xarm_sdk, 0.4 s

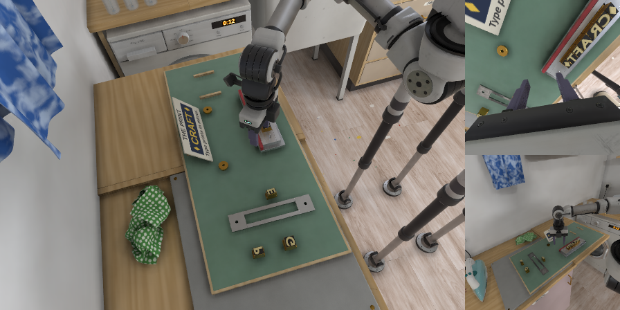R 619 -71 972, 0 0 -100, -69 -73 0, 53. Base. Camera 760 387 1624, -7 -53 -84, -96 26 -8
arm.set_servo_cartesian([618.9, -70.8, 972.2, 179.9, -0.1, -43.4])
arm.set_gripper_position(411)
base.move(0.0, 0.0, 0.0)

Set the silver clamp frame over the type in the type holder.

arm.set_servo_cartesian([636.5, -5.2, 971.4, 179.8, -0.1, -25.2])
arm.set_gripper_position(434)
